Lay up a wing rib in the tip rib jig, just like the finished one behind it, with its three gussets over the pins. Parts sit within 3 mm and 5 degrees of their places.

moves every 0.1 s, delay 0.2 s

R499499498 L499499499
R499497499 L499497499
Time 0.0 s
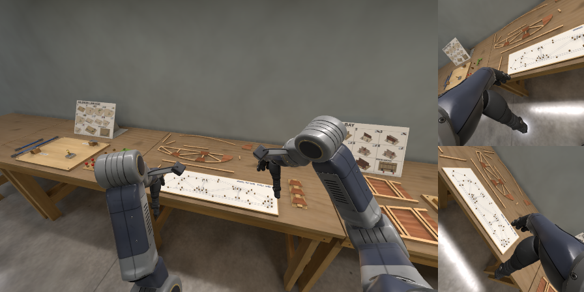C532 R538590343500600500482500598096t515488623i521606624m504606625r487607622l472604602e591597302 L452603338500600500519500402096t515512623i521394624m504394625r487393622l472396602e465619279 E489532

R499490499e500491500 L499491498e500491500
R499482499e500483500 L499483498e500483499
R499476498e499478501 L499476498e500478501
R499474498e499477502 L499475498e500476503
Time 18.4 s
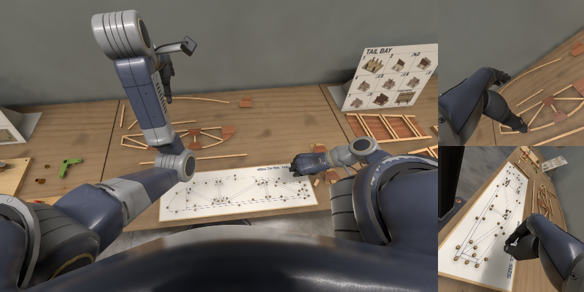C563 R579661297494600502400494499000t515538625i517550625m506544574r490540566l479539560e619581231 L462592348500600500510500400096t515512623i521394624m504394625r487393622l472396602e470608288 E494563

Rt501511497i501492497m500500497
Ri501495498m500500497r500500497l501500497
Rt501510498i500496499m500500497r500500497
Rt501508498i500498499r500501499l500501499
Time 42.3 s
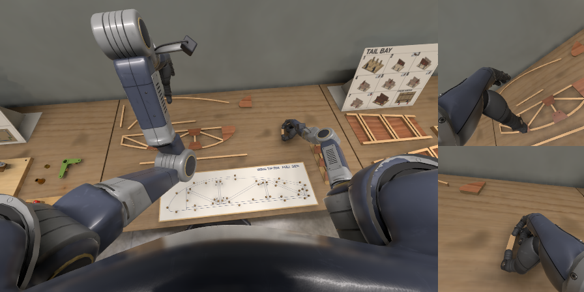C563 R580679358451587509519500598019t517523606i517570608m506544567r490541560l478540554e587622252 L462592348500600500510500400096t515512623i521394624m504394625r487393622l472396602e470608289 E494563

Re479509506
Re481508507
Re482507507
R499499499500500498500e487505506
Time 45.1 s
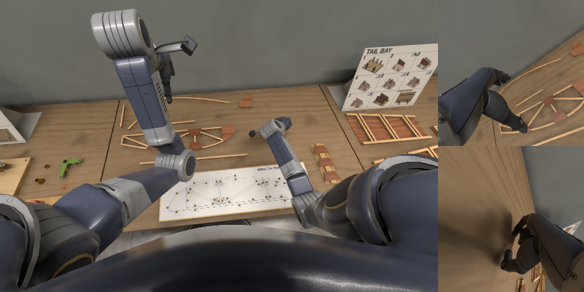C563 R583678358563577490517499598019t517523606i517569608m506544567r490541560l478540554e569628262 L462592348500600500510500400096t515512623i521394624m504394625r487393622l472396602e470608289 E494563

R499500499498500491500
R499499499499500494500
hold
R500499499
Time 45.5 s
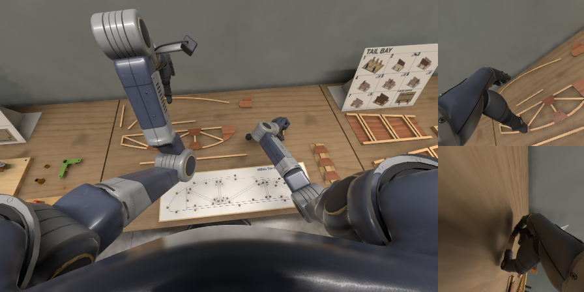C563 R583678358574567488517499599019t517523606i517569608m506544567r490541560l478540554e569627266 L462592348500600500510500400096t515512623i521394624m504394625r487393622l472396602e470608288 E494563

hold
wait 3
R500500498
hold
hold
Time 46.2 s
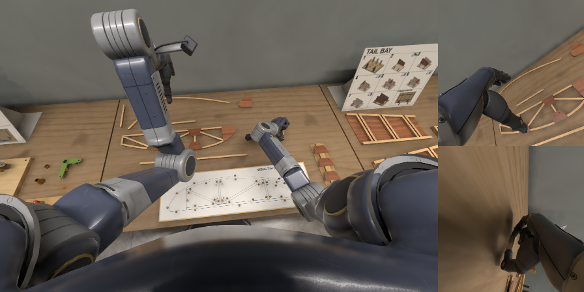C563 R583678358574566488517499599019t517523606i517569608m506544567r490541560l478540554e569627266 L462592348500600500510500400096t515512623i521394624m504394625r487393622l472396602e470608288 E494563

hold
R500500499
R499501499
R499501499
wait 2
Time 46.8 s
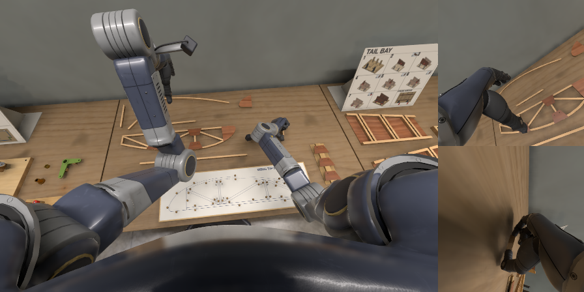C563 R583679358574566488517499599019t517523606i517569608m506544567r490541560l478540554e569627266 L462592348500600500510500400096t515512623i521394624m504394625r487393622l472396602e470608289 E494563

Rt500501500i500497499m500500501
Rt500501500i500499500
Rt500499500i500501500m500500499
Rt500498500i500502500m500500499
Rt500496500i500503499
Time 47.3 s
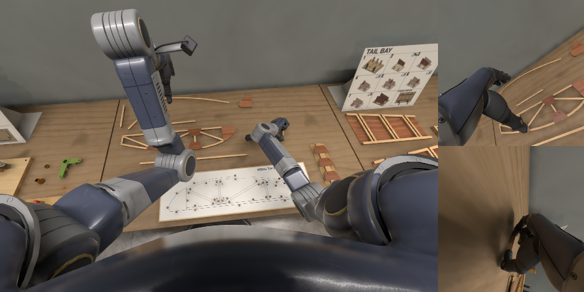C563 R583679358574566488517499599020t517523607i517570608m506544568r490541560l478540554e569627266 L462592348500600500510500400096t515512623i521394624m504394625r487393622l472396602e470608289 E494563

Rt498495500i500504500
Rt499496500i499505500m500499503r500500502l500500502
Ri499504500m500499505l500499504
Rm500500506r500500502
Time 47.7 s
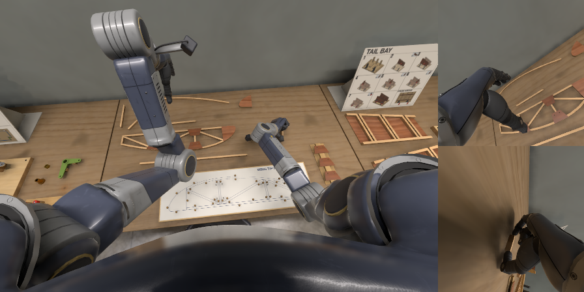C563 R583679358574566488517499599027t516518607i517574608m506544567r490541560l478540554e569627266 L462592348500600500510500400096t515512623i521394624m504394625r487393622l472396602e470608289 E494563

Rm500500504r500500502
Rr500500502l501500502
Rm500500501r500500502
Rr500500502
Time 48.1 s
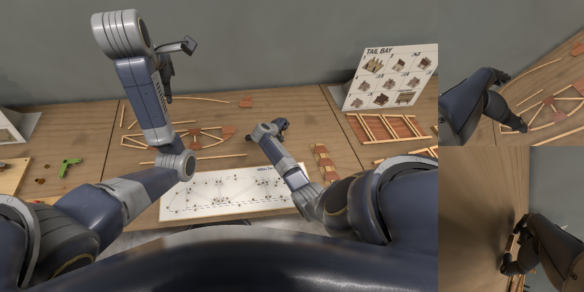C563 R583679358574566488517499599029t516516607i516577608m506543573r490541564l479539559e569627266 L462592348500600500510500400096t515512623i521394624m504394625r487393622l472396602e470608289 E494563

hold
Rr500499501
R500498499r500499501
R500491498
R500484498501501501500
R500482498503505502500
R499485498505510504500
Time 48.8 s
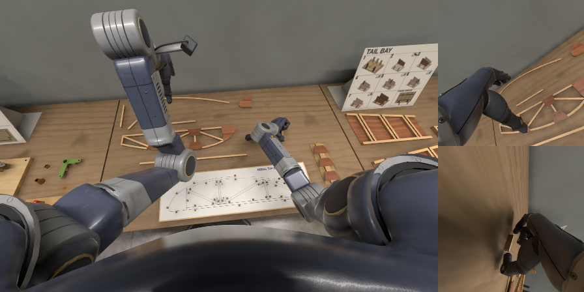C563 R583676357574567488517498599029t516516607i516577608m506544574r490540566l479539560e569628265 L462592348500600500510500400096t515512623i521394624m504394625r487393622l472396602e470608288 E494563

R499490499506513505500
R500494499507514505500
R500497499507514505500
R500499499507515505500
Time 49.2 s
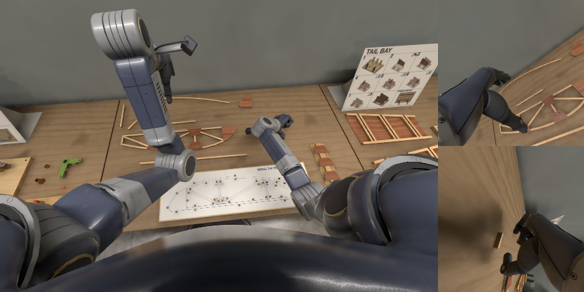C563 R583671357567572483533492594029t516516607i516577608m506544574r490540566l479539560e569627268 L462592348500600500510500400096t515512623i521394624m504394625r487393622l472396602e470608289 E494563

R500498499507515505500
R500497499508514505500
R500498498508514505500
R500497498507514505500
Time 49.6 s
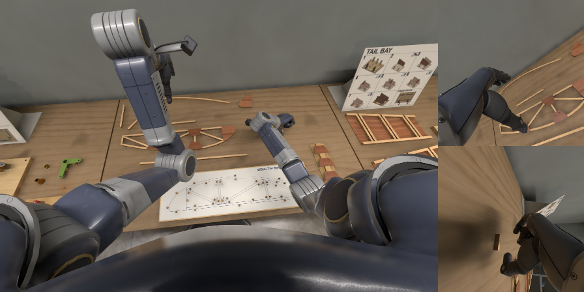C563 R583671357556580477553486583029t516516607i516577608m506544574r490540566l479539560e568626273 L462592348500600500510500400096t515512623i521394624m504394625r487393622l472396602e470608288 E494563

R500497498507514506500
R500498498507514506500
R501497498507514505500
R500497498507514505500
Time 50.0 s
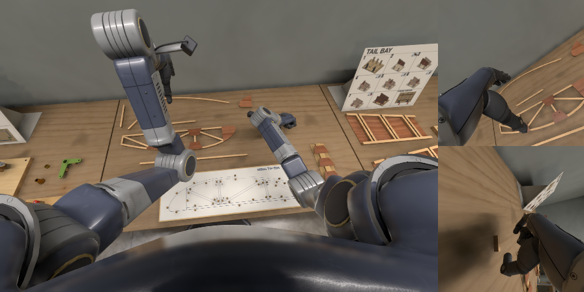C563 R582671356544587476571482568029t516516607i516577608m506544574r490540566l479539560e567625276 L462592348500600500510500400096t515512623i521394624m504394625r487393622l472396602e470608288 E494563

R500498498507514505500e501496509
R500498498507514505500
R501497498508515505500
R500497497507514506500
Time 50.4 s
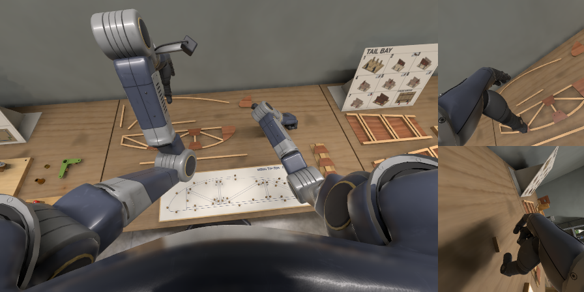C563 R582670356532592478585482549029t516516607i516577608m506544574r490540566l479539560e567624279 L462592348500600500510500400096t515512623i521394624m504394625r487393622l472396602e470608288 E494563

R500498497507514506500
R499498498507514505500
R500498498507514505500
R500498498507514505500
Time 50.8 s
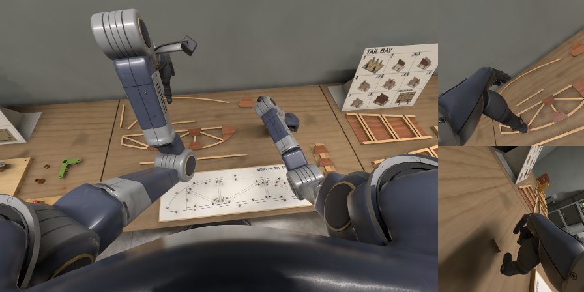C563 R582670355519597483595486527029t516516607i516577608m506544574r490540566l479539560e566623280 L462592348500600500510500400096t515512623i521394624m504394625r487393622l472396602e470608288 E494563

R500497498508514505500
R500497497508514506500
R499498497507514506500
R499499497506513505500
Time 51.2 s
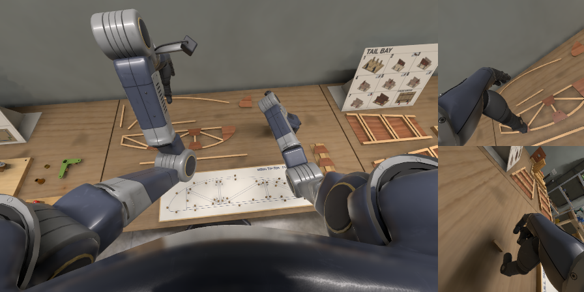C563 R582669355508599491600492504029t516516607i516577608m506544574r490540566l479539560e565623281 L462592348500600500510500400096t515512623i521394624m504394625r487393622l472396602e470608288 E494563

R500499497505510503500
R500499497504507502500
hold
hold
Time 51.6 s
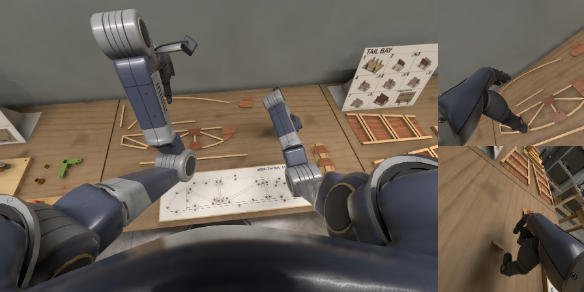C563 R582669355501600499599499486029t516516607i516577608m506544574r490540566l479539560e564623280 L462592348500600500510500400096t515512623i521394624m504394625r487393622l472396602e470608288 E494563

hold
Rt500500501i500501502
Rt502496508i499507510
Rt503487515i499517516
Rt498478515i500521513
Rt498478507i501515505
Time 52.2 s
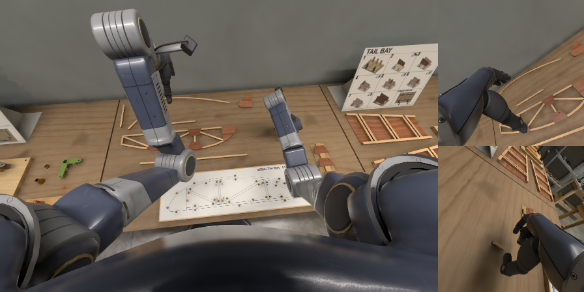C563 R581669355500600500599500484035t517514612i515583615m506544574r490540566l479539560e564623280 L462592348500600500510500400096t515512623i521394624m504394625r487393622l472396602e470608288 E494563

hold
Rt499493499i500505499
hold
hold
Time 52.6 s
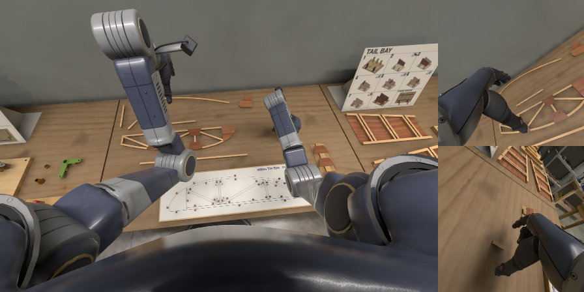C563 R581669355500600500599500485068t516490623i516602624m506544574r490540566l479539560e564623281 L462592348500600500510500400096t515512623i521394624m504394625r487393622l472396602e470608288 E494563

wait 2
R499500499t500513502i500492502
R499502499t500517502i500488502
R499505499i500487501
R499507499t500510500i500488500
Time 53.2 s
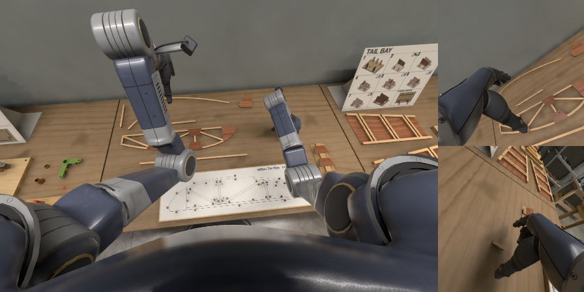C563 R581669355500600500599500485062t515495625i515601625m506544574r490540566l479539560e564623281 L462592348500600500510500400096t515512623i521394624m504394625r487393622l472396602e470608288 E494563

R499507499500501501500t500509500i500489500
R499507499t500511500i500488500
R500506500500500500500t500510500i500489500
R500506500t500508500i500488500
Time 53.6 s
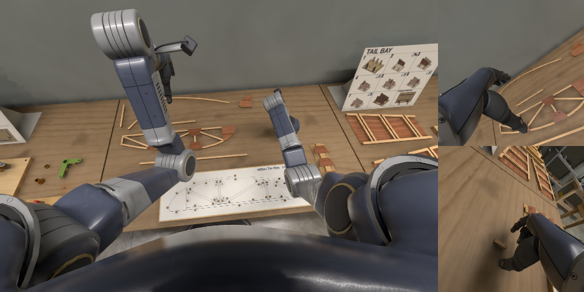C563 R581673355499600500599501484039t515510625i515584626m506544574r490540566l479539560e564623281 L462592348500600500510500400096t515512623i521394624m504394625r487393622l472396602e470608288 E494563

R500504500t500508500i500488500
R499503499t500509500i500489500
Rt500510500i500494500
Rt500505499i500497499
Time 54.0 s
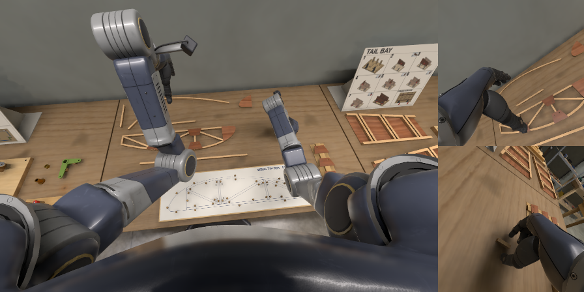C563 R581675355500600500599500484020t515521625i515569626m507544574r490540566l479539560e563623281 L462592348500600500510500400096t515512623i521394624m504394625r487393622l472396602e470608288 E494563

Rt500503499i500496499
Rt500502500i500499500
Rt500501500
R500500498
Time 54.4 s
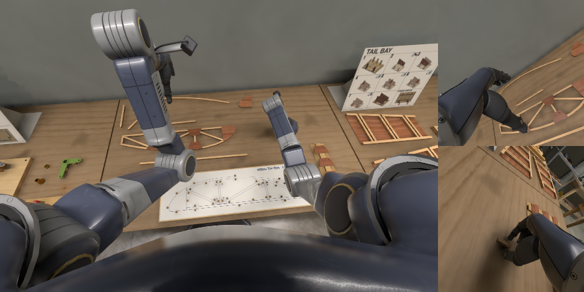C563 R581676355500600500599500484010t515529625i516563625m507544574r490540566l479539560e563623281 L462592348500600500510500400096t515512623i521394624m504394625r487393622l472396602e470608288 E494563

hold
R500500499
hold
R499500499
hold
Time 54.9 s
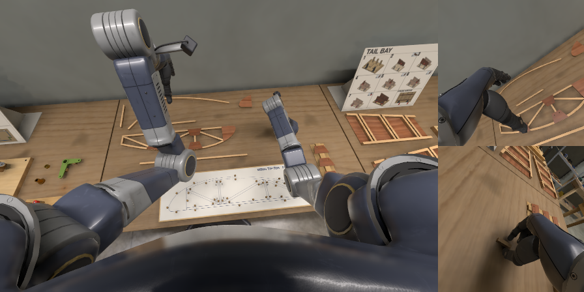C563 R581676355500600500599500484010t515529624i516564625m507544574r490540566l479539560e563623281 L462592348500600500510500400096t515512623i521394624m504394625r487393622l472396602e470608288 E494563

R499500499
Ri499500500
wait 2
Rt500505500i501495500
hold
Rt500505500i501494500
R500501499t500504500i501494500
Rt500504500i501494500
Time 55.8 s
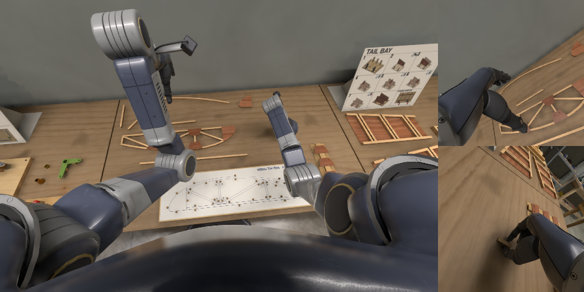C563 R581676355500600500599500484004t515533624i516561626m507544574r490540566l479539560e563623281 L462592348500600500510500400096t515512623i521394624m504394625r487393622l472396602e470608289 E494563

R499501499t500504500i501493499
Rt500505500i501492499
Rt500503499i500494498
Rt501507497i501491496m500500497r500500497l500500498
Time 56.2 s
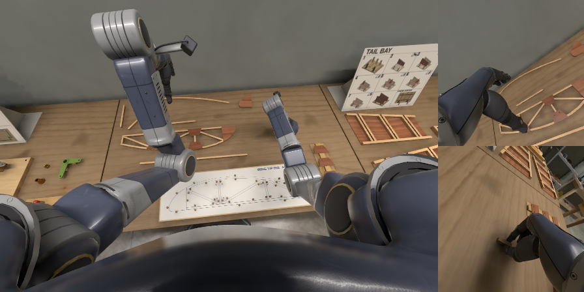C563 R582676355500600500599500484000t515537625i516557626m507544574r490540566l479539560e563623281 L462592348500600500510500400096t515512623i521394624m504394625r487393622l472396602e470608289 E494563

Rt501506497i501492497l500500497
Rt501507497i501494497m500500497r500500497
Rt501506498m500500497r500500497l501500497
hold
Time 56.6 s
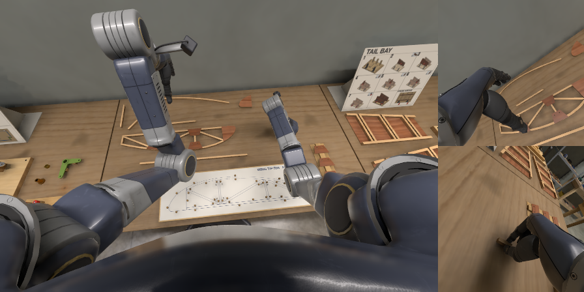C563 R582676355500600500599500484000t515537624i516555626m507544571r490540563l479539557e563623281 L462592348500600500510500400096t515512623i521394624m504394625r487393622l472396602e470608289 E494563

Rm500500497r500500497l500501498
hold
R499499499m500500497r500501498l500501499
R500497499
R500495499
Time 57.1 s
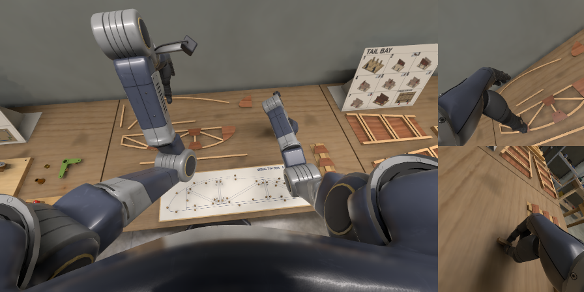C563 R582676355500600500599500484000t515538624i516555626m507544567r490540560l479540554e563623281 L462592348500600500510500400096t515512623i521394624m504394625r487393622l472396602e470608289 E494563

R500492499r500501499l500501499
R499492499
R499493499
R499495499
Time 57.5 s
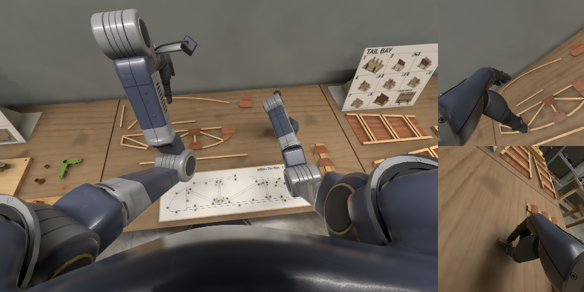C563 R581674355500600500599500484000t515538624i516555626m507544566r490541559l479541553e564623281 L462592348500600500510500400096t515512623i521394624m504394625r487393622l472396602e470608288 E494563

hold
hold
hold
hold
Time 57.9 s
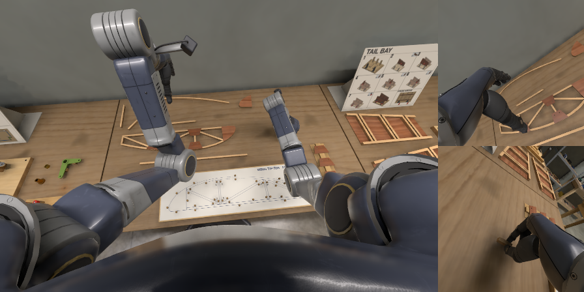C563 R581673355500600500599500484000t515538624i516555626m507544566r490542558l479541553e564623281 L462592348500600500510500400096t515512623i521394624m504394625r487393622l472396602e470608288 E494563

Re493501501
Re488502501
Re487501501
Re488501501
R500496499e489501501
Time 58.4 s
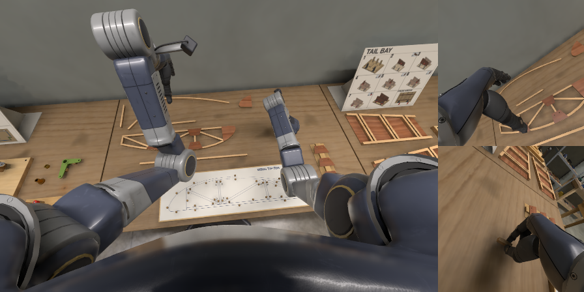C563 R581673355499600500599500484000t515538624i516555626m507544566r490542558l479541553e560624281 L462592348500600500510500400096t515512623i521394624m504394625r487393622l472396602e470608288 E494563

R500489499
R501485492
R502485478500498499500
R503488466499497499500
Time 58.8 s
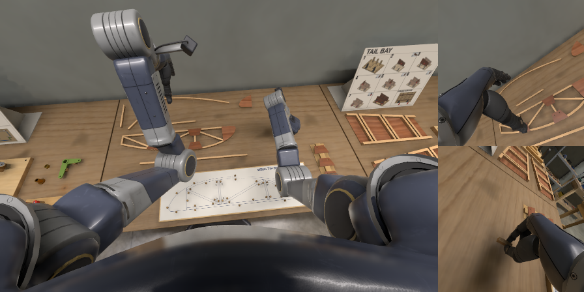C563 R582669354500600500599500484000t515538624i516555626m507544566r490542558l479541553e557625279 L462592348500600500510500400096t515512623i521394624m504394625r487393622l472396602e470608288 E494563

R504494460499497499500
R504498458499497499500
R504499458499497499500
R505500458499497499500
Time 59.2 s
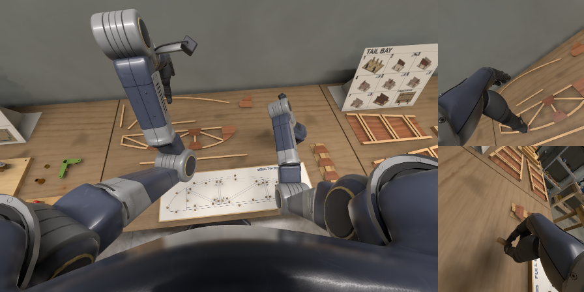C563 R583666338501600499599499489000t515537624i516555626m507544566r490542558l479541553e555630264 L462592348500600500510500400096t515512623i521394624m504394625r487393622l472396602e470608289 E494563

R507500457499497499500
R507499455499497499500
R505498454499497499500
R504498454500497499500
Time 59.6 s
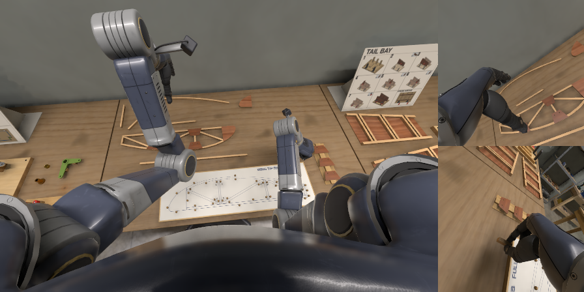C563 R586666319502600498600498494000t515537624i516555626m507544566r490542558l479541553e550631244 L462592348500600500510500400096t515512623i521394624m504394625r487393622l472396602e470608289 E494563

R504500456500497499500
R505501457499497499500
R506501458499497499500
R506501459499497499500
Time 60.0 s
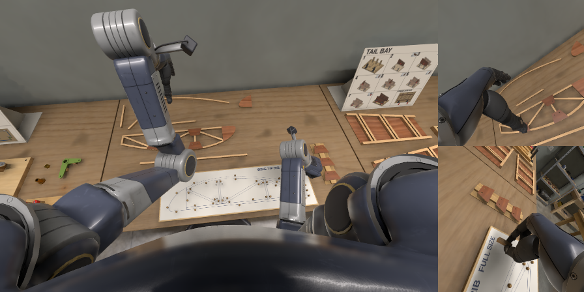C563 R588666300503600497600497499000t515537624i516555626m507544566r490542558l479541553e543626225 L462592348500600500510500400096t515512623i521394624m504394625r487393622l472396602e470608289 E494563

R505502461499497499500
R504505469499498499500
R502509482500499499500
R501510492
